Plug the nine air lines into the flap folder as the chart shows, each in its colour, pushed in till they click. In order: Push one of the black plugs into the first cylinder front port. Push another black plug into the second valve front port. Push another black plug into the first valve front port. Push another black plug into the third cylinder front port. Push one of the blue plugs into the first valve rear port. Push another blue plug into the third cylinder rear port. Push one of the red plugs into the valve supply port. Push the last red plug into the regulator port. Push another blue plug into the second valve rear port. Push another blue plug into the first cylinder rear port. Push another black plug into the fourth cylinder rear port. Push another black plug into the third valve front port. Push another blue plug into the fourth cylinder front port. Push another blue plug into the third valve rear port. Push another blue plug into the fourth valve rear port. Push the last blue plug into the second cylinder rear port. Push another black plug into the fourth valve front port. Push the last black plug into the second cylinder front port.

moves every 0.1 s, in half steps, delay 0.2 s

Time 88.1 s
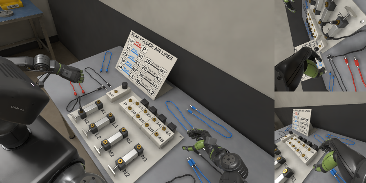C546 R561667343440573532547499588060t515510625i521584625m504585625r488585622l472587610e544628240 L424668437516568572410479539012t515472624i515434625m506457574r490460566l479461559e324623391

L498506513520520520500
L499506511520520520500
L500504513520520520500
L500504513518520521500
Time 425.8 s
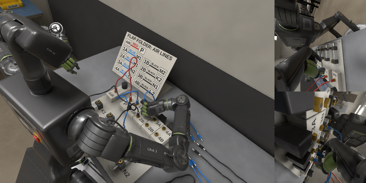C546 R517687405442545568427509432002t517534607i518556608m506545563r490544556l478542551e542662320 L422653437561579492513500599013t515473624i515433625m506456574r490459566l479461560e331619440

R503500492
R506500492
R506500492499500498500
hold
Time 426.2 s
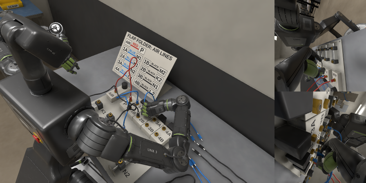C546 R517687404442544569427509433002t517534607i518557608m506545563r490544556l478542551e542662319 L422653437561579492513500599013t515473624i515433625m506456574r490459566l479461560e331619440

hold
Rt504517491i504484489
Rt504517490
R502498496i504483488
R499494498
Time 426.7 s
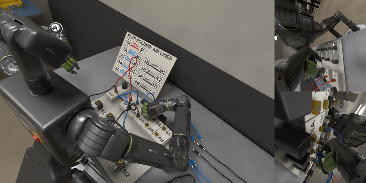C546 R517687404443545568427509433002t517534606i518557608m506545563r490544556l478542551e542661319 L422653437561579492513500599013t515473624i515433625m506456574r490459566l479461560e331619440

R496490501
R494490502
R492492507t502514493i503487492m500500499
R494496505t501509496i502491495r500500499
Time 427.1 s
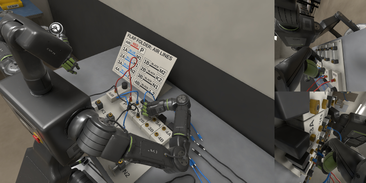C546 R517686404443545568427509433002t519534606i519556607m506545563r490544556l478542551e542661319 L422653437561579492513500599013t515473624i515433625m506456574r490459566l479461560e331619440

R496498501t500508497i501492496
hold
hold
hold
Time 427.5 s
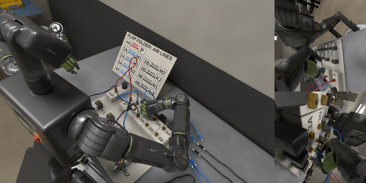C546 R516686406443545568427509433002t519534607i518557608m506545562r490544555l478542551e542661320 L422653437561579492513500599013t515473624i515433625m506456574r490459566l479461560e331619440

hold
hold
hold
hold
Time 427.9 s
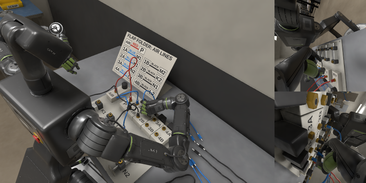C546 R516686406443545568427509433003t519533607i518557608m506545562r490543555l478542550e542661320 L422653437561579492513500599013t515473624i515433625m506456574r490459566l479461560e331619440

hold
hold
hold
hold
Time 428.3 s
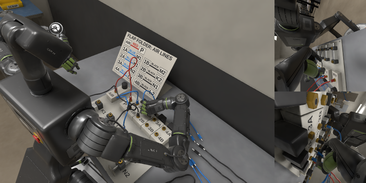C546 R516686406443545568427509433003t519533607i518557608m506545562r490543555l478542550e542661320 L422653437561579492513500599013t515473624i515433625m506456574r490459566l479461560e331619440

hold
hold
hold
hold
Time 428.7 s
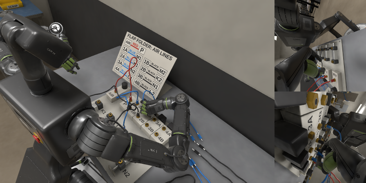C546 R516686406443545568427509433003t519533607i518557608m506545562r490543555l478542550e542661320 L422653437561579492513500599013t515473624i515433625m506456574r490459566l479461560e331619440

hold
hold
hold
R500500503
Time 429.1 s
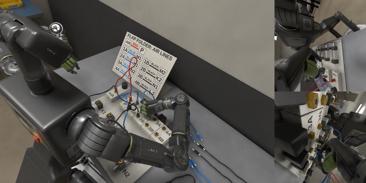C546 R516686406443545568427509433003t519533607i518557608m506545562r490543555l478542550e542661320 L422653437561579492513500599013t515473624i515433625m506456574r490459566l479461560e331619440

R498500507
R498500504
hold
R500500497
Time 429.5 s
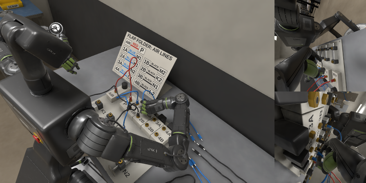C546 R516686406443545568427509433003t519533607i518557608m506545562r490543555l478542550e542662321 L422653437561579492513500599013t515473624i515433625m506456574r490459566l479461560e331619440

R502502496t500509495m500500501r500500501
R502504496
R502504496
R502504496
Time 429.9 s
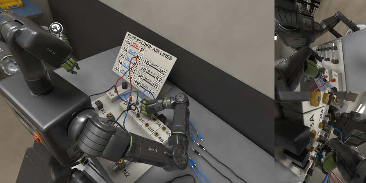C546 R516686407443545568427509433003t519533607i518557608m506545562r490543555l478542550e542662321 L422653437561579492513500599013t515473624i515433625m506456574r490459566l479461560e331619440

R500504497
R500504497
R500504497
R502504496t500510495i502491495
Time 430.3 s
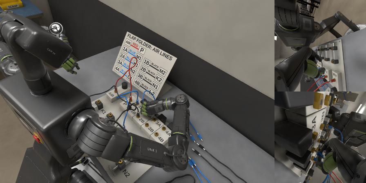C546 R516687406443545568427509433003t518534607i518557608m506545563r490543556l478542551e542662321 L422653437561579492513500599013t515473624i515433625m506456574r490459566l479461560e331619440

Rt500512494i502489494
Rt501513493i503488493
Rt502515492i503486492
Rt503517490i504484489
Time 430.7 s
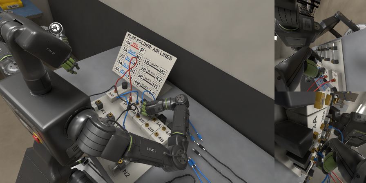C546 R516688406443545568427509433002t517534606i518557608m506545563r490543556l478542551e542662321 L422653437561579492513500599013t515473624i515433625m506456574r490459566l479461560e331619440

R500498497t503518490i504483489
R497494497
R496490498
R496490501t501514493i503487492m500500499r500500499
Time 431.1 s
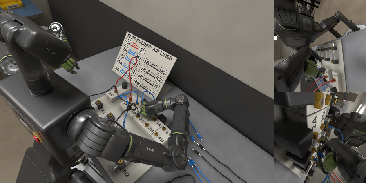C546 R516688406443545568427509433002t518535606i519557608m506545563r490543556l478542551e542662321 L422653437561579492513500599013t515473624i515433625m506456574r490459566l479461560e331619440

R494492502t500509496i502491495
R494496502t500508497i501492496
Rt500508496
R500502497
